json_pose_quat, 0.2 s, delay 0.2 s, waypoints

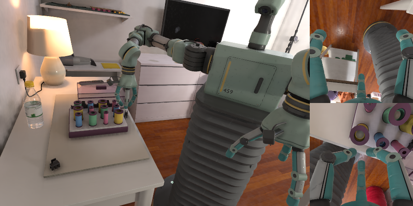R 194 -458 136, 9 5 -99, -79 -60 -10, 24, tips 0 -20 146, 17 10 146, -18 10 146. L 443 93 267, 0 0 -100, 0 -100 0, 142, tips 0 82 147, 71 -41 147, -71 -41 147. Base. Camera 859 -37 553, -83 -34 -45, -44 89 14
{"right": {"position": [0.194, -0.458, 0.136], "rotation": [0.043, -0.894, 0.445, -0.026], "gripper": 0.024, "thumb": [0.000, -0.020, 0.146], "index": [0.017, 0.010, 0.146], "middle": [-0.018, 0.010, 0.146]}, "left": {"position": [0.443, 0.093, 0.267], "rotation": [0.001, -1.000, 0.000, 0.001], "gripper": 0.142, "thumb": [0.000, 0.082, 0.147], "index": [0.071, -0.041, 0.147], "middle": [-0.071, -0.041, 0.147]}, "base": [0.000, 0.000, 0.000]}

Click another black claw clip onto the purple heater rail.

{"right": {"position": [0.142, -0.482, 0.113], "rotation": [0.049, -0.871, 0.487, -0.028], "gripper": 0.025, "thumb": [0.000, -0.021, 0.146], "middle": [-0.017, 0.010, 0.146]}, "left": {"position": [0.442, 0.093, 0.267], "rotation": [0.000, -1.000, 0.000, 0.000]}}
